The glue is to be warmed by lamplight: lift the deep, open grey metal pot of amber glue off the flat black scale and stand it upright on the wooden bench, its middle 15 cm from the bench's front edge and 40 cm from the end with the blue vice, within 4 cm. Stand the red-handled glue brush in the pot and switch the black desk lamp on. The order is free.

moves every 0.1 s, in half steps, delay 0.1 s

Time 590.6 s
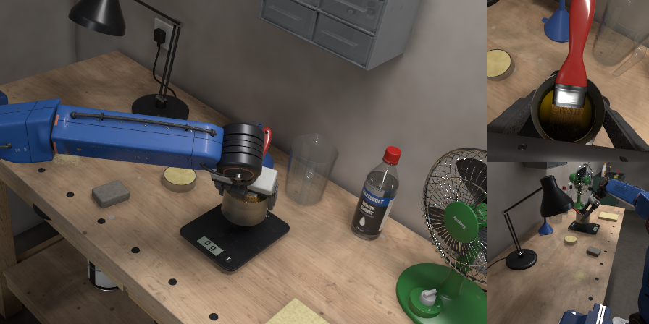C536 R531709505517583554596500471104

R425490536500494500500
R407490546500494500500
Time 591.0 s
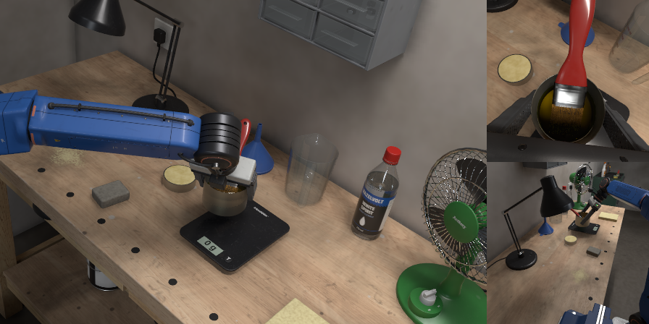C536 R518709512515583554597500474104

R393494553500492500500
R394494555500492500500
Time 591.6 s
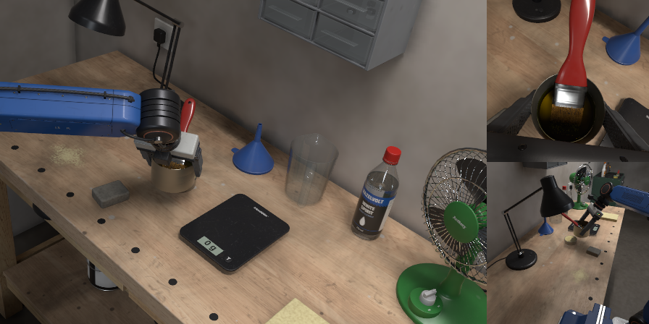C536 R486709528511583555598499481104

R396492554500494500500
R399490554500494500500
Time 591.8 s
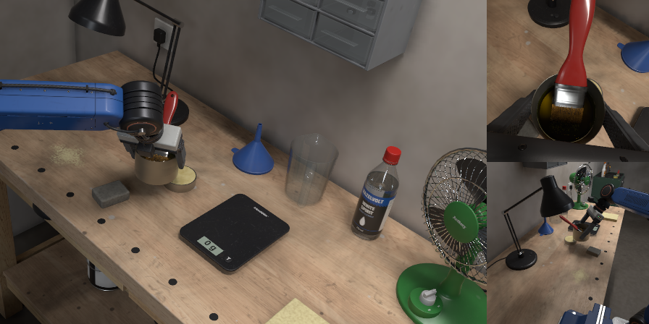C536 R476709533510583555599499483104

R400490556500492500500
R400490556501492502500
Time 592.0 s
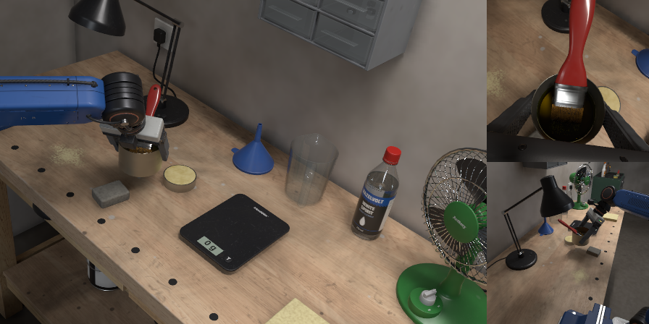C536 R465709539509583555599499485104

R399490554503492500500
R398488553503492500500
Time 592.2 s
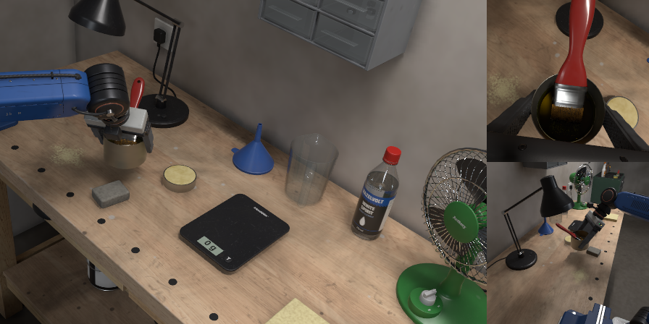C536 R455709544507583555599499488104

R396490551501492502500
R398492553501492502500
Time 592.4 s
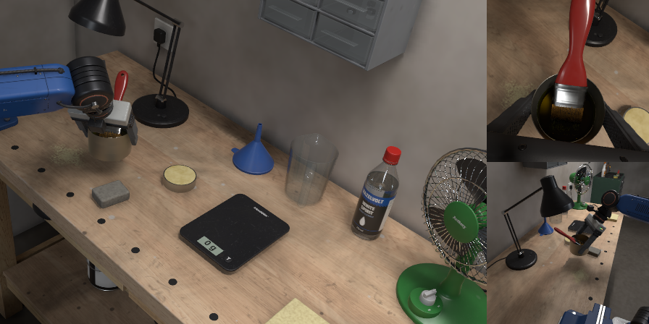C536 R445708550506583556600499490104

R400498553500492500500
R413514547500494500500
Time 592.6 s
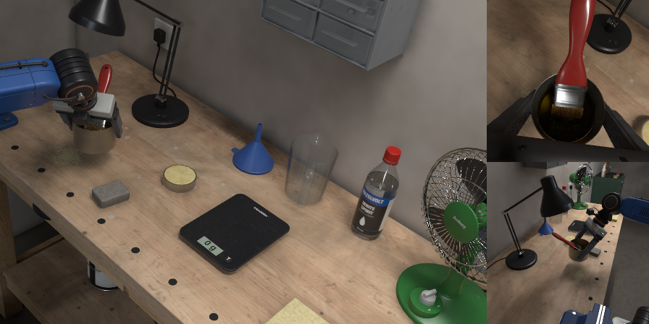C536 R434708555505583556600499493104

R429534538501494502500
R456552524
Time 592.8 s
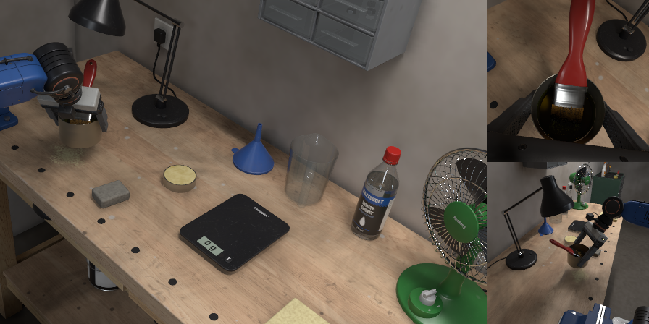C536 R425710560504583555600499495104

R476558512
R491548501
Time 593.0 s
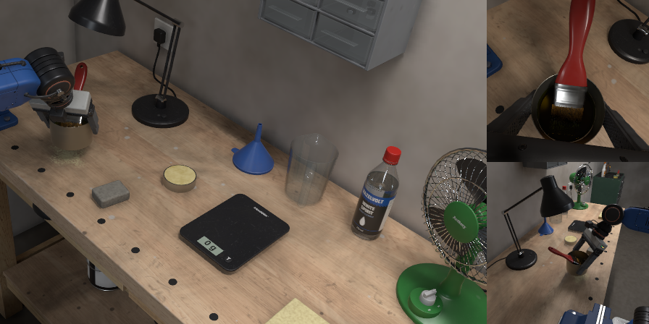C536 R420715563503583556600499496104

R496536498
R498522497
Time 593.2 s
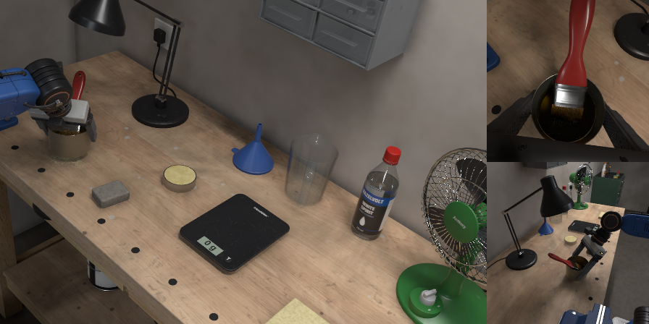C536 R419721563502583556600500497104

R497514500
R497504500
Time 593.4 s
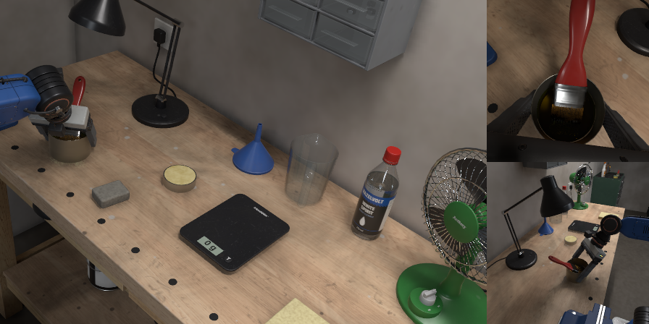C536 R419725563502583556600500497104

hold
hold
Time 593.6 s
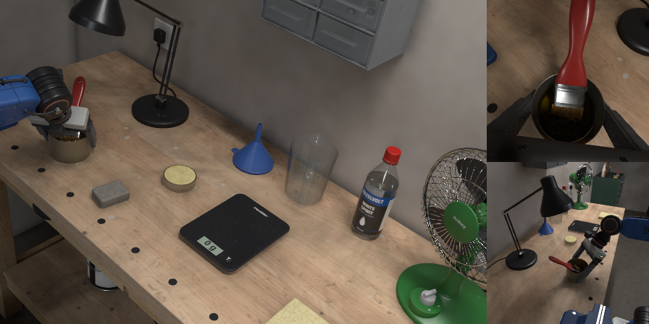C536 R419725563502583556600500497104

R498508501499500498524
hold
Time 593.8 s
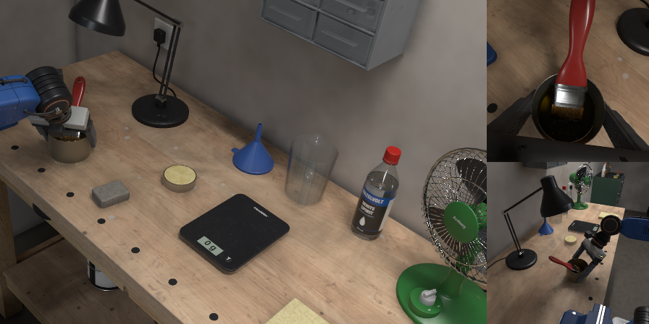C536 R419725563502583556600500497104

hold
hold
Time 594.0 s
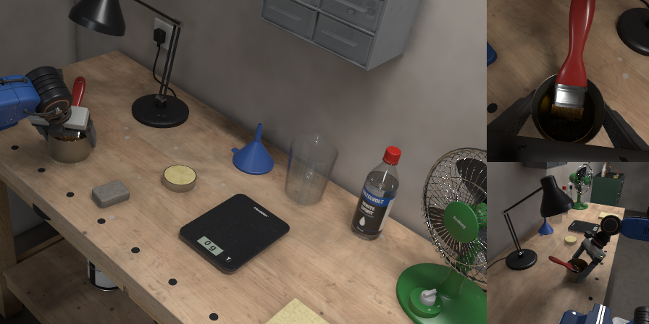C536 R419725563502583556600500497104

hold
hold
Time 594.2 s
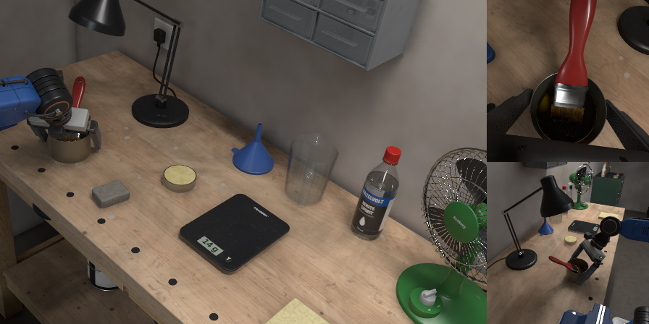C536 R419726563502583556600500497128

R498488497
R499478491
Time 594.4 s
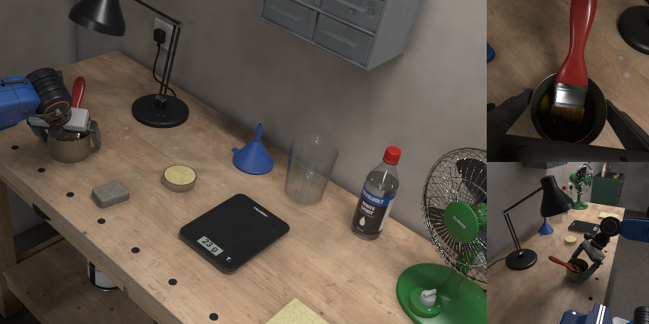C536 R419726563502583556600499497128

R497458482503498500500
R494436475503496500500
